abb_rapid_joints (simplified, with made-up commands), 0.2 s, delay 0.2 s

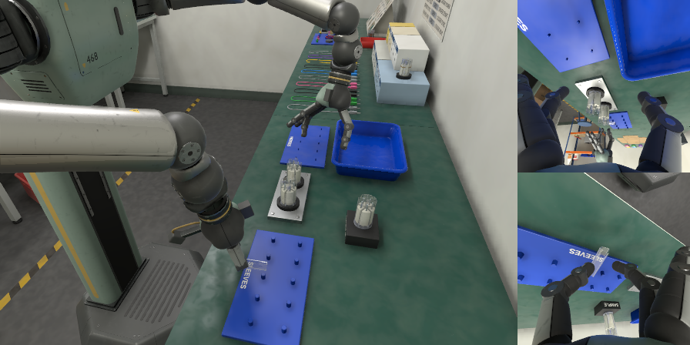R joints 95 59 -114 112 -54 -1 18, 501 -243 56, 13 26 -96, -55 82 15, 26, tips 0 -23 145, 23 101 131, 0 20 146, -23 101 131. L joints 95 25 -111 61 -70 34 -74, 630 164 106, -15 -34 -93, 92 -39 0, 105, tips 0 62 145, 23 -102 129, 0 -61 147, -23 -102 129. Torso joints 731. Base. Camera 664 -664 568, -21 79 -58, 97 24 -3
T_ROB_R: MoveAbsJ [94.9,58.8,-114.1,111.7,-53.8,-1.4,17.9], v10, fine, tool0;
T_ROB_R: g_MoveTo 25.7;
T_ROB_R: Set_thumb [0.0,-23.1,144.5];
T_ROB_R: Set_index [23.0,100.9,130.8];
T_ROB_R: Set_middle [0.0,20.3,146.1];
T_ROB_R: Set_ring [-23.0,101.0,130.7];
T_ROB_L: MoveAbsJ [94.7,25.4,-110.8,60.7,-69.6,33.9,-74.1], v10, fine, tool0;
T_ROB_L: g_MoveTo 105.3;
T_ROB_L: Set_thumb [0.0,62.4,145.1];
T_ROB_L: Set_index [23.0,-102.4,129.3];
T_ROB_L: Set_middle [0.0,-60.5,147.0];
T_ROB_L: Set_ring [-23.0,-102.4,129.2];
Set_torso [731.2];
Set_base [0.0,0.0,0.0];

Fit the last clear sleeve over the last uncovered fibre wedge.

T_ROB_R: MoveAbsJ [92.5,62.2,-113.3,115.0,-50.7,-6.3,32.6], v80, fine, tool0;
T_ROB_R: g_MoveTo 26.0;
T_ROB_R: Set_thumb [0.0,-23.0,144.6];
T_ROB_R: Set_index [23.0,102.5,129.3];
T_ROB_R: Set_middle [0.0,20.8,146.1];
T_ROB_R: Set_ring [-23.0,102.4,129.1];
T_ROB_L: MoveAbsJ [94.3,25.3,-110.9,60.4,-69.2,33.8,-74.2], v10, fine, tool0;
T_ROB_L: g_MoveTo 106.0;
T_ROB_L: Set_thumb [0.0,62.8,145.0];
T_ROB_L: Set_index [23.0,-102.3,129.4];
T_ROB_L: Set_middle [0.0,-61.3,146.9];
T_ROB_L: Set_ring [-23.0,-102.3,129.3];
Set_torso [735.7];
Set_base [-0.1,0.2,0.0];
